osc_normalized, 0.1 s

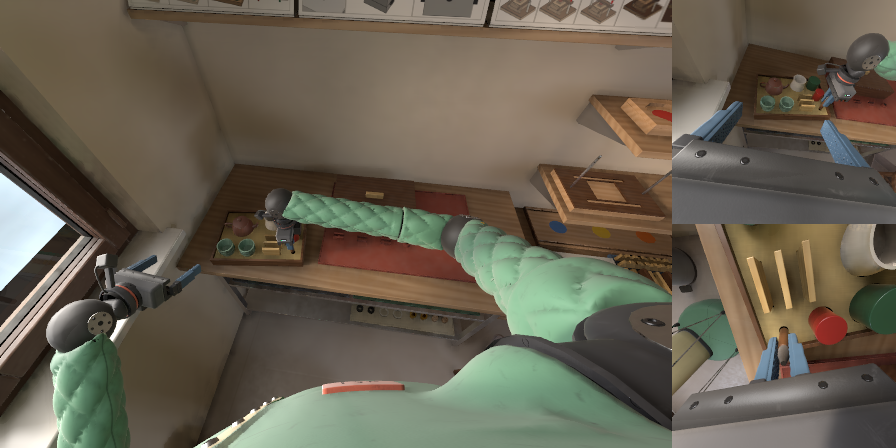R 670 21 84, 0 0 -100, 97 -25 0, 14. L 532 297 286, 78 -37 -50, -43 -90 0, 110. Base. Head -13 52. Camera 133 -15 865, 59 -14 -79, -22 -97 0

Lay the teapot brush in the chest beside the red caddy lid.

[-0.004, -0.011, -0.004, 0.000, 0.000, 0.000, 0.83, 0.000, 0.000, 0.000, 0.000, 0.000, 0.000, -1.00, 0.000, 0.000, 0.000, 0.000, 0.000]
